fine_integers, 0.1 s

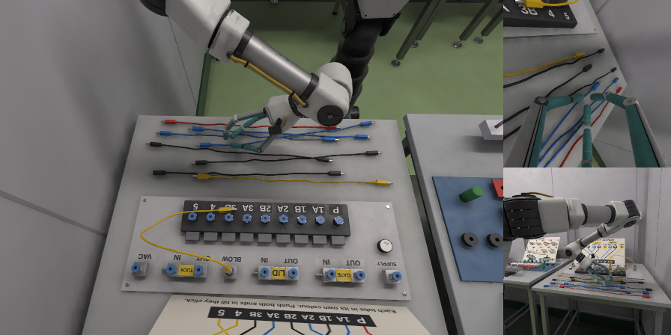R 378 -430 33, 0 -76 -65, -87 -32 38, 16, tips 0 -14 200, 12 7 199, -12 7 199. Base. Camera 762 -381 654, -43 0 -90, 3 100 -1
37767,-43033,3348,20217,-11743,5357,1596,0,-1441,19982,1247,697,19935,-1239,744,19933,0,0,0

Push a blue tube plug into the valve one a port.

37767,-43030,3120,20227,-11748,5351,1618,0,-1489,19989,1233,700,19940,-1224,746,19937,0,2,-3
